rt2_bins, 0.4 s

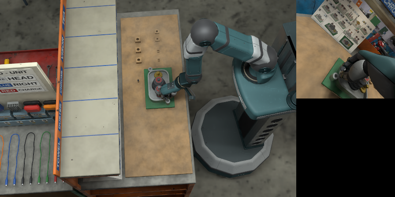R 444 -51 107, -1 0 -100, 99 -17 -1, 1, tips 15 40 124, 24 57 125, 6 54 125. Camera 603 628 1827, -3 -37 -93, -98 19 -4

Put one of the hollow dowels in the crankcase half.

0 128 128 126 128 128 129 255 128 127 128 128 128 128 128 128 129
